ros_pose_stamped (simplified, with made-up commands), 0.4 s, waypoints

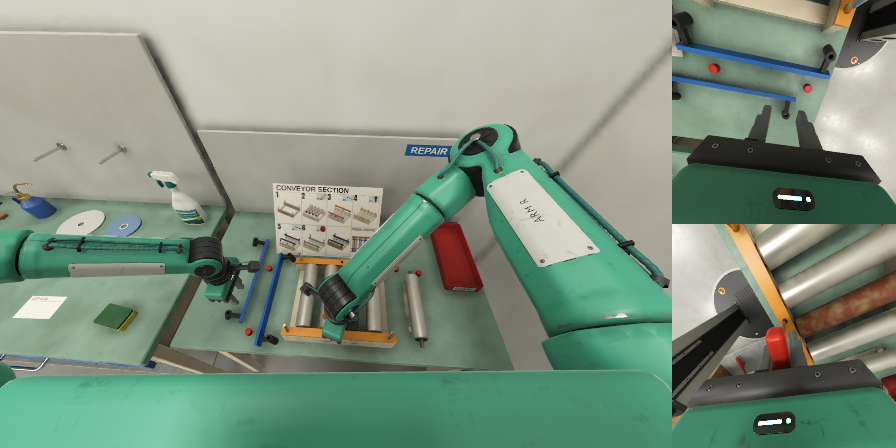R 319 -8 1023, 0 0 -100, 93 -35 0, 15. L 413 294 1032, 0 -1 -100, -100 7 -1, 37. Base. Camera 134 2 1676, 65 -1 -76, -1 -100 0
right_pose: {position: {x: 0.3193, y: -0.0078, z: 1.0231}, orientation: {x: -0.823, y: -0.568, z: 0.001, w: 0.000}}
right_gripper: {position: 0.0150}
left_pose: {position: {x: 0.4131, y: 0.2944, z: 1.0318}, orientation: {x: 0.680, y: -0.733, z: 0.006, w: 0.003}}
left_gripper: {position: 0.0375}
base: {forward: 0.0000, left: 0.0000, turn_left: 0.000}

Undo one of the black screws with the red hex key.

right_pose: {position: {x: 0.3198, y: -0.0064, z: 1.0275}, orientation: {x: -0.992, y: -0.127, z: 0.003, w: 0.000}}
right_gripper: {position: 0.0001}
left_pose: {position: {x: 0.4131, y: 0.2937, z: 1.0321}, orientation: {x: 0.680, y: -0.733, z: 0.006, w: 0.002}}
